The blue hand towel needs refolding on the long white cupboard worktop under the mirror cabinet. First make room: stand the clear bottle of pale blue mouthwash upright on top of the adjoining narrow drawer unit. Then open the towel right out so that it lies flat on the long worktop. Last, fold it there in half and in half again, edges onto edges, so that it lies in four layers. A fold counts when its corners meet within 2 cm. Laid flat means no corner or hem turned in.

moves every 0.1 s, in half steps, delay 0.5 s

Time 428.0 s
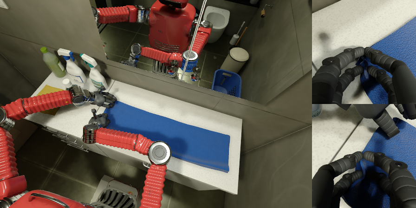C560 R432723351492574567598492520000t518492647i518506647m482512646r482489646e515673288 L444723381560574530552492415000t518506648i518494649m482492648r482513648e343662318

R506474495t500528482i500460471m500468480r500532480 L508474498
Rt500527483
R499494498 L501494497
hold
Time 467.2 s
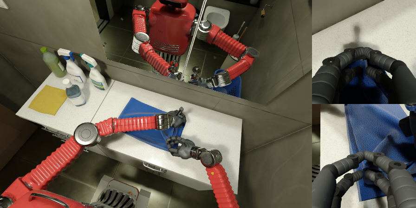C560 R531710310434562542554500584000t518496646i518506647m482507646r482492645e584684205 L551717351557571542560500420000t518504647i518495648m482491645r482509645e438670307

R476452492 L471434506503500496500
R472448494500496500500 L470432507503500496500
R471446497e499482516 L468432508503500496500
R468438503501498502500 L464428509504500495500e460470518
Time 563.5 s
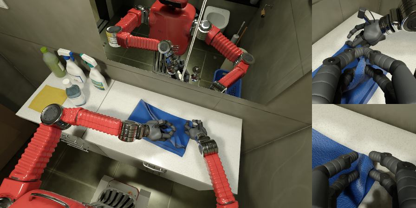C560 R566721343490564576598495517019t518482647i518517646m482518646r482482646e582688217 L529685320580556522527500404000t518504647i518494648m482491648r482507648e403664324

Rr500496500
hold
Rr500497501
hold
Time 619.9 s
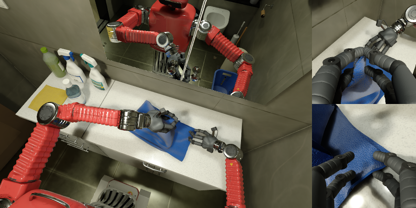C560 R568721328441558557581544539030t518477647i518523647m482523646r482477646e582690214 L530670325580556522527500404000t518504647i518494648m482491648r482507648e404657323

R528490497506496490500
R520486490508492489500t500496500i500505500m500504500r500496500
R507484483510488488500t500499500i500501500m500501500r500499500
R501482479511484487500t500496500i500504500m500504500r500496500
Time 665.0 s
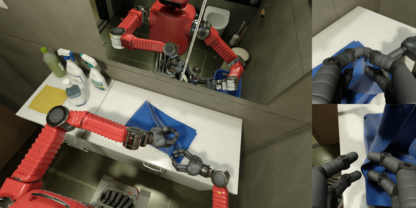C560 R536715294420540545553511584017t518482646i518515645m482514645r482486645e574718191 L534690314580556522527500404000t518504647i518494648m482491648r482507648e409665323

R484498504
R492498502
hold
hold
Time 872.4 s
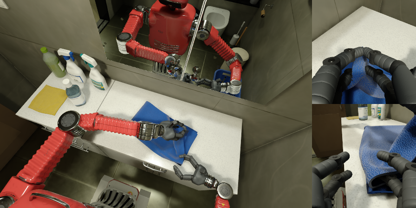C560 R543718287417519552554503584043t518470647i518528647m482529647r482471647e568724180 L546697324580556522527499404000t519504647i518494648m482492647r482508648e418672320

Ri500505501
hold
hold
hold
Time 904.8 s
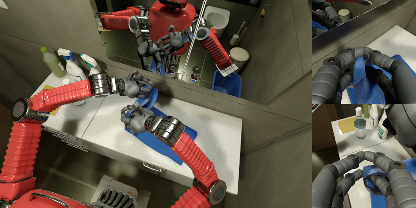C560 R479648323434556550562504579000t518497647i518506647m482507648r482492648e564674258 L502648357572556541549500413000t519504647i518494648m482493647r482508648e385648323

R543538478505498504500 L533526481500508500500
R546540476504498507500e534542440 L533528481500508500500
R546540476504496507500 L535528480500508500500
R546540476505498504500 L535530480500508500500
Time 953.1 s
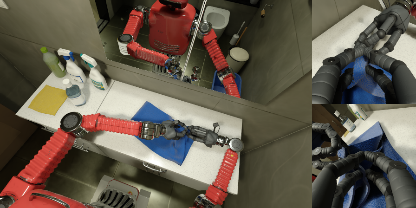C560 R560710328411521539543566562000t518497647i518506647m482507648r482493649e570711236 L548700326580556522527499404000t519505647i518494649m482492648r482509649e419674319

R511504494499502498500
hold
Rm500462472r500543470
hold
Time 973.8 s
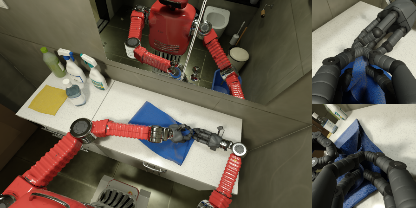C560 R569718329420534550558566547000t518497647i518506647m482503647r482491650e573710230 L558709325580556522527499404000t519503646i518494648m482492648r482509648e429679314

R507500501499502498500 Lm500500501r500501500
Li500499500m500501501r500499501
R502498499
hold
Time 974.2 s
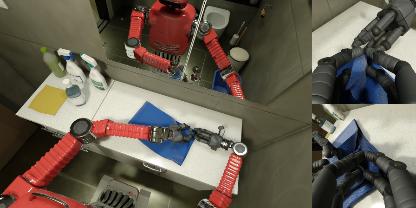C560 R571719330422536551560566545000t518497647i518506647m482503647r482491650e573709231 L558709325580556522527499404005t518511647i518490646m482488647r482512647e429679314

Lt500499500i500501500
Lm500501500r500499500
Lt500496500i500504500m500504500r500496500
Lt500495500i500505500m500505500r500495500
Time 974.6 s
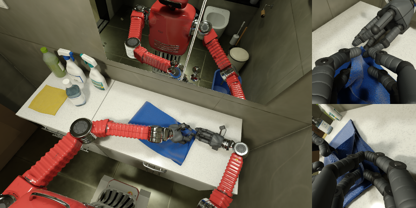C560 R573719330423537552561566544000t518497647i518506647m482503647r482491650e573708232 L558709325580556522527499404010t518513647i518488647m482486647r482514646e429679314

Lt500495500i500505500m500505500r500495500
Lt500495500i500506500m500505500r500495500
Lt500495500i500506500m500506500r500494500
Lt500494499i500506499m500507499r500493499
Lt500494499i500507499m500508499r500492499
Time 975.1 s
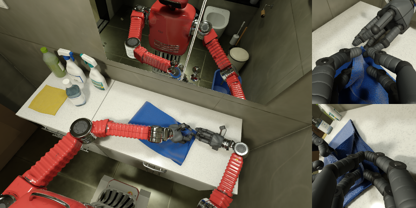C560 R573719330423537552561566544000t518497647i518506647m482503647r482491650e573708232 L558709325580556522527499404005t518510647i518489647m482488647r482511647e429679314

Lt500495498i500507497m500508497r500492497
Lt500487494i500520490m500520490r500480490
Lt500478487i500532480m500533480r500467480
Lt500472482i500540472m500541471r500459471
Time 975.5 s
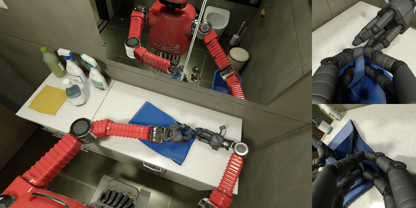C560 R573719330423537552561566544000t518497647i518506647m482503647r482491650e573708232 L558709325580556522527499404000t519506648i518493648m482491649r482509648e429679314

hold
hold
hold
hold
hold
hold
hold
hold
hold
hold
hold
hold
hold
hold
hold
hold
hold
hold
hold
hold
hold
hold
hold
hold
hold
hold
hold
hold
hold
hold
hold
hold
hold
hold
hold
hold
hold
hold
Lm500540472
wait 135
R499496498498504501500
R500498500494506501500
R502500499490508503500
R502500499487508505500
R500498500487508505500
R500496500488508504500
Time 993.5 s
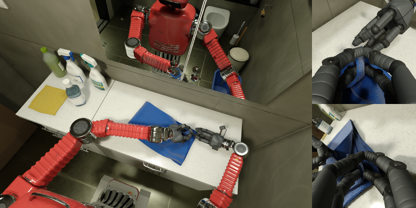C560 R573719330423537552561566543000t518497647i518506647m482503647r482491650e573708232 L558709325580556522527499404000t519503647i518494648m482492648r482508648e429679314

R499496498493506504500
R498496496t500526483i500462474m500464473
R496494497t500518489i500471482m500473482r500533479
Rt500509495i500485492m500487492r500519490
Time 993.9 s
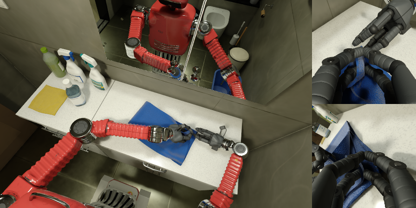C560 R574720330425539553562570536000t518497647i518506647m482503647r482491650e574708231 L558709325580556522527499404000t519503647i518494648m482492648r482508648e429679314

R503494496t500497500i500500499m500503499r500503497
R510492493t500499500i500499499m500500499r500505497
R518492491t500497500i500502500m500503500r500502497
R521494489t500500499i500500499m500501499r500504496
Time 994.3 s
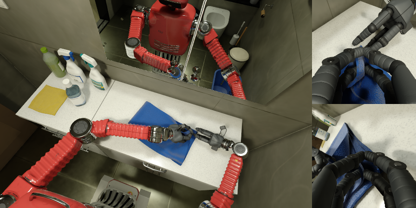C560 R574720330426540554561573529000t518497647i518506647m482503647r482491650e574708230 L558709325580556522527499404000t519503647i518494648m482492648r482508648e429679314

R523496488t500496499i500503499m500504499r500501496
R524494485501500497500t500499499i500500499m500501499r500503497
R521492484505496493500t500496500i500504500m500504500r500499499
R516490487514492488500r500498499
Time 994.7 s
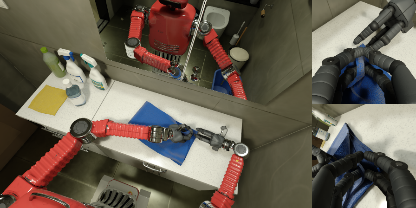C560 R575719330426540554561573529000t518493647i518507647m482507647r482490649e574708229 L558709325580556522527499404000t519503647i518494648m482492648r482508648e429679314

R510488488520488483500t500494500i500506500m500506500r500493500
R505486488525486478500t500498500i500503500m500501500r500496501
R502484487526484475500t500496500i500505500m500504500r500494502
R504486487526484477500i500503500m500502500
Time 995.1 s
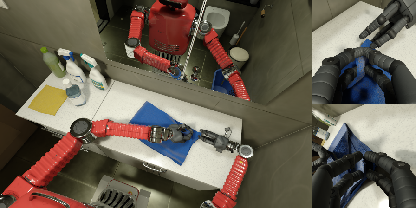C560 R580718327427541554562572530002t518491646i518509646m482510646r482491645e575706230 L558709325580556522527499404000t519503647i518494648m482492648r482508648e429679314

R505486488526484477500t500494500i500506500m500505500r500494501
R502486487526484477500t500498500i500502500m500502500r500498500
R502486487526484477500t500496500i500504500m500504500r500496500
R504486487526484475500t500498500i500502500m500502500r500498500
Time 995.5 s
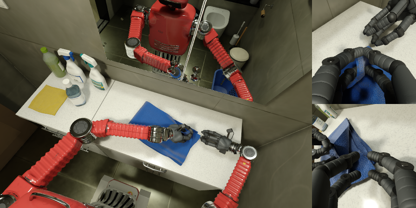C560 R582716325427543554568557546012t518486646i518514646m482514646r482486645e575705229 L558709325580556522527499404000t519503647i518494648m482492648r482508648e429679314

R504486487526484475500t500495500i500505500m500505500r500495500
R504486487526484477500t500498500i500502500m500502500r500498500
R503488489524486481500t500496500i500505500m500505500r500496500
R503488492520488483500t500494500i500507500m500507500r500493500
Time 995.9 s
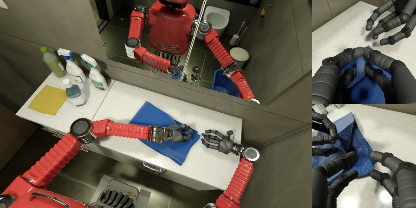C560 R583714323428544554569535563021t518482646i518518646m482518646r482482646e576704227 L558709325580556522527499404000t519503647i518494648m482492648r482508648e429679314

R501492493512492489500t500493500i500507500m500507500r500493500
hold
hold
R499496498500500500500
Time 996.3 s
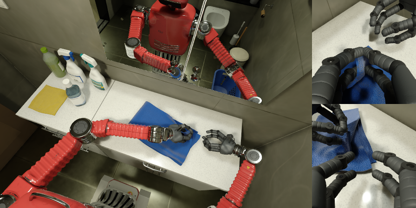C560 R584712320430546554565510575028t518478646i518522647m482522646r482478646e577704225 L558709325580556522527499404000t519503647i518494648m482492648r482508648e429679314

hold
hold
hold
hold
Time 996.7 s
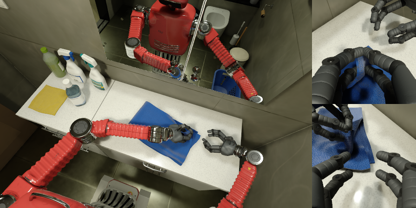C560 R584711319431547555562500578042t518471646i518529647m482529646r482471647e577704224 L558709325580556522527499404000t519503647i518494648m482492648r482508648e429679314

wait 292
L502498499499500498500
L503500501495500496500
L505504504492500493500
L507506510488498490500
L510508511487498489500
L511508508487498489500
L511508508486500487500
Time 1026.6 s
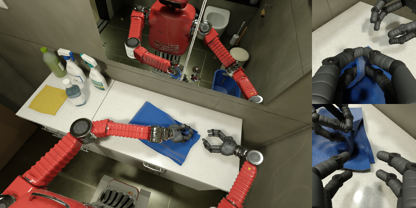C560 R584711319431547555562500578043t518471646i518529647m482529646r482471647e577704224 L558709325580555522527499404000t519503647i518494648m482492648r482508648e429679314

L512508510486500487500
L510508511486498487500
L511508508486498487500
L511508508486498487500
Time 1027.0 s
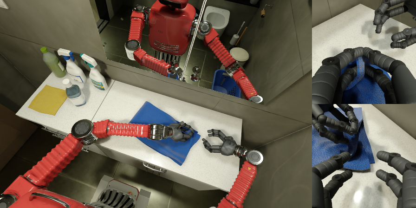C560 R584711319431547555562500578043t518471646i518529647m482529646r482471647e577704224 L560711327584552518527488405000t519503647i518494648m482492648r482508648e428683314

L510508511485498488500
L509506509486500487500
L508506507487500489500
L507504505492498493500
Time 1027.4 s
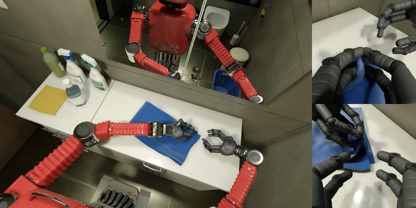C560 R584711319431547555562500578043t518471646i518529647m482529646r482471647e577704224 L562714329588545514527476407000t519503647i518494648m482492648r482508648e429688313

L504502503495498496500
L503498501498500496500
hold
hold
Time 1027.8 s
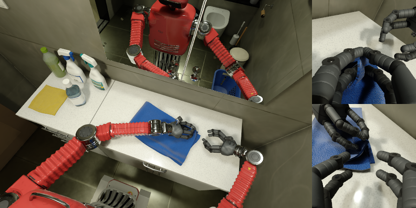C560 R584711319431547555562500578043t518471646i518529647m482529646r482471647e577704224 L565716331592538510524464410000t519503647i518494648m482492648r482508648e430694312

hold
hold
hold
hold
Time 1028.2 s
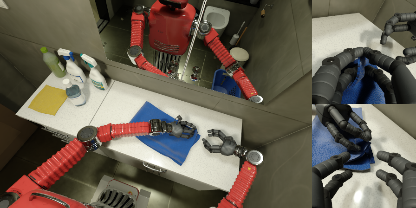C560 R584711319431547555562500578043t518471646i518529647m482529646r482471647e577704224 L566716332593536509524460411000t519503647i518494648m482492648r482508648e430696311

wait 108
L501498497
L504500498
L508502498
L508504498
L508502498
hold
L502498499503500501500
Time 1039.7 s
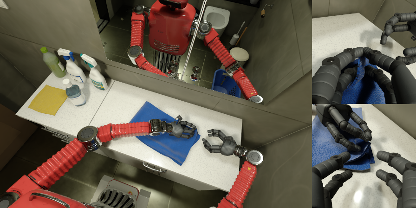C560 R584711319431547555562500578043t518471646i518529647m482529646r482471647e577704224 L566716332593536509524460411000t519503647i518494648m482492648r482508648e431696311

L498498501507502501500t500474483i500539473m500539473r500460472
L499496503507502501500t500482488i500530481m500531481r500469480
L499496503507502501500t500492495i500515492m500517492r500483491
L499498503509504500500t500504500i500499498m500501498r500499498
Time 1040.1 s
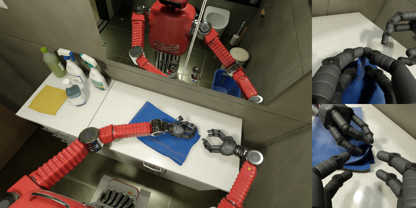C560 R584711319431547555562500578043t518471646i518529647m482529646r482471647e577704224 L568718332593536509524460411000t519503647i518494648m482492648r482508648e432696309

L499498503509504500500t500501500i500500499m500502498r500497498
L497498504509502500500t500504500i500497499m500499498r500500498
L499496503509504500500t500501500i500499500m500501499r500498498
L499496503510504502500t500505500i500496500m500497499r500502499
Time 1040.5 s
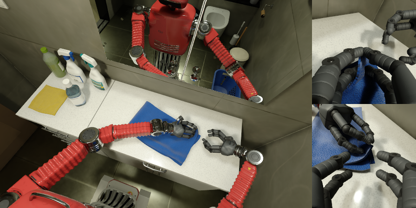C560 R584711319431547555562500578043t518471646i518529647m482529646r482471647e577704224 L568718333593536509523464410000t519503647i518494648m482492648r482508648e433696309

L499496503510504502500t500502500i500498500m500499499r500501499
L499494503510504502500t500505500i500495500m500495499r500504499
L499494503510504502500t500501500i500498500m500499500r500502500
L499494503512504501500t500504500i500495500m500496501r500505501
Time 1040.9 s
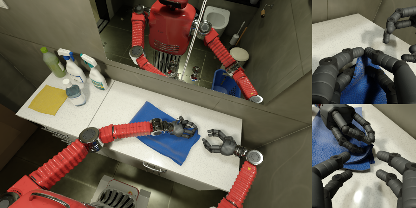C560 R584711319431547555562500578043t518471646i518529647m482529646r482471647e577704224 L568718334593535509521470407000t519508647i518492647m482491647r482509647e433696309

L499494503511504499500t500502500i500498500m500498501r500502501
L499496503509504500500t500505500i500495500m500495501r500505501
L498496501507502501500t500501500i500499500m500499500r500501500
L500496500507502501500t500504500i500496500m500496500r500504500
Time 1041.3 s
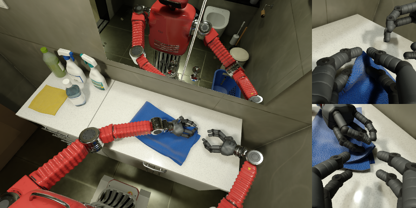C560 R584711319431547555562500578043t518471646i518529647m482529646r482471647e577704224 L567718335593536509518476405006t518511647i518489647m482489646r482511646e433695309

L500494500t500506500i500493500m500494500r500506500
L499490498t500509500i500490500m500490500r500510500
L499484498t500508500i500491500m500491500r500509500
L498478501
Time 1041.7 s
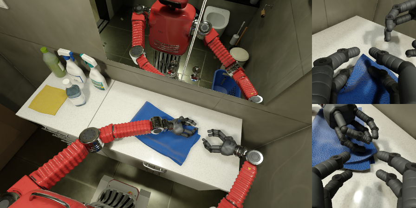C560 R584711319431547555562500578043t518471646i518529647m482529646r482471647e577704224 L567717336593536509515484402015t518516647i518485647m482484647r482515647e433695309

L498472501
L498470501
L494468501501500502500
L480464501503498505500
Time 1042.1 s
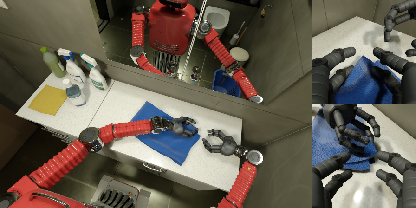C560 R584711319431547555562500578043t518471646i518529647m482529646r482471647e577704224 L567716336593535509515487402030t518523647i518477647m482477647r482523647e433695309

L467462501506498508500
L455460501509498509500
L448458500508496512500
L447458498509496513500
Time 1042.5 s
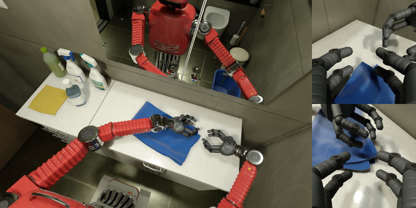C560 R584711319431547555562500578043t518471646i518529647m482529646r482471647e577704224 L567711336593536509515487402038t518527647i518473647m482473647r482527647e433692310

L452462498509496513500
L465470498507498510500
L478482498
L490492498501500502500
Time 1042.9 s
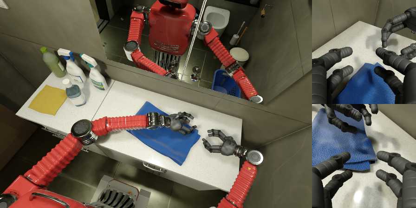C560 R584711319431547555562500578043t518471646i518529647m482529646r482471647e577704224 L560704337591540513517492402038t518527647i518473647m482473647r482527647e427685315

hold
hold
hold
R497498499t500502500i500497500m500498500r500503500 L502500490500504500500t500499500i500501500m500501500r500499500
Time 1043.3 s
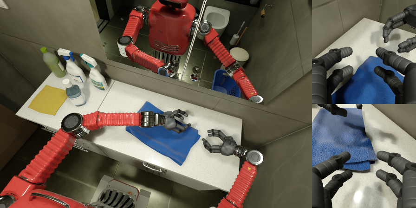C560 R584711319431547555562500578043t518471646i518529647m482529646r482471647e577704224 L551697337587546517520499402038t518527647i518473647m482473647r482527647e419677320

R495500503t500506499i500491498m500491498r500509498 L502504481500510500500t500498500i500502500m500502500r500498500
R493500504499498498500t500503500i500497500m500497500r500503500 L501508468500516500500t500497499i500503499m500503499r500497499
R489502506499496498500t500503499i500495499m500495499r500505499 L501512459500522500500t500492498i500512497m500512497r500488497
R487502505t500511497i500485496m500485496r500515496 L501516454500526500500t500497500i500503500m500503500r500497500
R487502505500498500500t500502501i500499501m500499501r500501501 L503516453500528500500t500497501i500503501m500503501r500497501
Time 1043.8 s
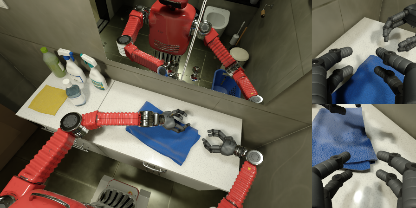C560 R584711319431547555562500578043t518471646i518529647m482529646r482471647e577704224 L550697337587547517520499402038t518527647i518473647m482473647r482527647e418677320

R487500505500496500500t500502502i500500502m500500502r500500502 L503516453500526500500t500497501i500502501m500502501r500499501
R488502506499496498500t500501501i500498501m500498501r500502501 L503518453500526500500t500495498i500508498m500508498r500492498
R488502506t500512496i500482494m500483494r500518494 L503516453500528500500t500499500i500501500m500501500r500499500
R488502506499498498500t500502500i500498500m500498500r500502500 L505516453500528500500t500497501i500502501m500502501r500498501
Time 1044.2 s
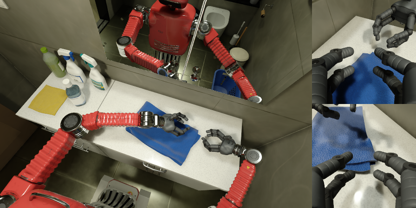C560 R583712320430548553561500579034t518475646i518524646m482524646r482476646e577704225 L551699331588547508509500400030t518523646i518477646m482477646r482523646e417679320

R488502504500496500500t500502501i500501502m500500502r500499502 L505516453500526500500t500498501i500502501m500502501r500498501
R489502506500496500500t500501500i500499500m500499500r500501500 L503516453500526500500t500495500i500504500
R488502506499496498500t500512495i500483493m500483493r500517493 L503518453500526500500t500494500i500505500m500505500r500495500
R488502506t500501501i500499501m500500501r500501501 L504516455500526500500i500505500m500504500r500495500
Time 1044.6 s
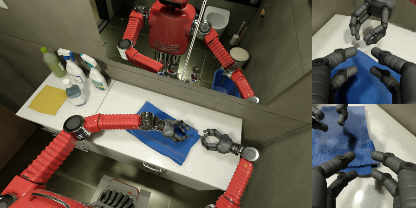C560 R580713322429548552559500581024t518479647i518519646m482519646r482481646e576705226 L551704321588547491490500401020t518518646i518482646m482483646r482518646e418685320

R488502506501498497500t500500502i500501503m500502503r500499503 L503516462500520500500t500495500i500505500m500504500
R488504504500498500500t500499503i500503504m500502503r500499503 L501516475500514500500t500495500i500505500m500505500r500495500
R490506503500498500500t500503501i500498501m500498501r500503501 L500516487t500495500i500505500m500505500r500495500
R494510501500498500500t500504500i500495500m500496500r500505500 L500518496t500496500i500505500m500505500r500495500
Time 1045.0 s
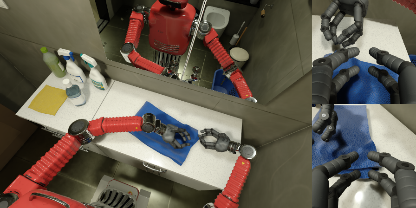C560 R578714323428549550557501582012t518485646i518513646m482513646r482487646e576705228 L552708311584547474471500404014t518515647i518485646m482485646r482515646e422691317

R497512499t500505500m500495500 L499516498t500497498i500504498m500504498r500496498
R499514498t500505500 L499516498t500489495i500515493m500514494r500486494
R499514498t500506497i500491496m500491496r500509496 L499516498t500495498i500507497m500506498r500494498
R499512498t500509496i500486494m500487494r500514494 L499514498i500506498
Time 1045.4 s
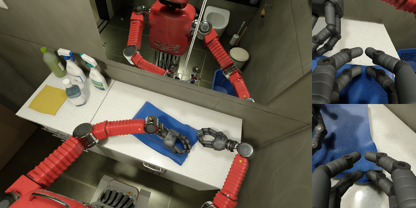C560 R575715325428550548556500583005t518488646i518509646m482510646r482491646e575706229 L553712303580547461457499410001t518508647i518491647m482490646r482510647e426696314

R499506498t500516491i500476486m500477487r500525486 L499510498i500505498m500504498r500496498
Rt500524486i500466477m500466478r500535477 L499506498t500492496i500512495m500510495r500490495
R499498498t500525485i500465475m500465476r500536475 Lt500482490i500525486m500523486r500477486
Rr500535475 Lt500474484i500536476m500534477r500466477
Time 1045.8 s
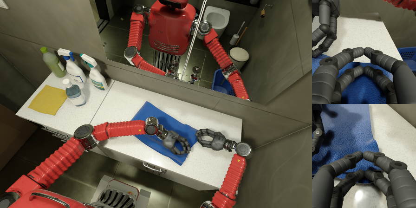C560 R574719325427550548555500584000t518493647i518506647m482507647r482494647e575707229 L553716303579547461456499410000t519505646i518493646m482494646r482506646e426698313

hold
Li500535476
hold
R499498498
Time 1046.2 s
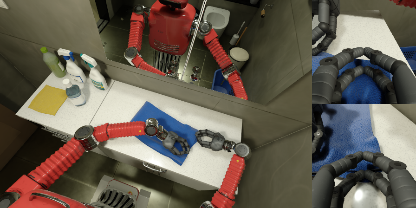C560 R574721325427550548555500584000t518494646i518504646m482506646r482496646e574708229 L553719303579547461456499410000t519505647i518493647m482494646r482506646e426700313

R501500497
R501502497
R501502497
L499498498
L495498496
L495498494
L496498493
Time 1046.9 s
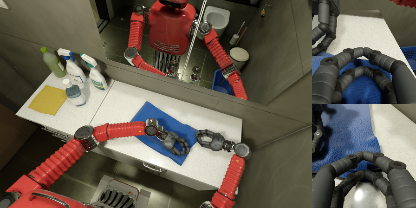C560 R575721325427550548555500584000t518495646i518504646m482506646r482496646e574708229 L553719303579547461456499410000t519503646i518494646m482495645r482505645e426700313

L496498493
L496498493
L496496493
L496496493
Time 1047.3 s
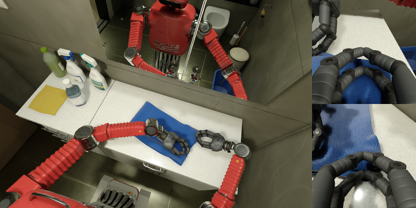C560 R575722325427550548555500584000t518495646i518504646m482506646r482496646e574708229 L553719302579547461456499410000t519503646i518494646m482495645r482505645e425700313

hold
hold
hold
R500498500
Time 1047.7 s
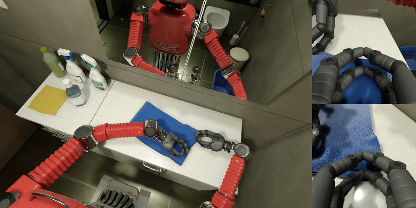C560 R575722325427550548555500584000t518495646i518504646m482506646r482496646e574708229 L552719301579547461456499410000t519503646i518494646m482495645r482505645e424700314

R499500498
R499500498 L500498500
R501500497 L500500500
L500502500
L500502500
L499500498
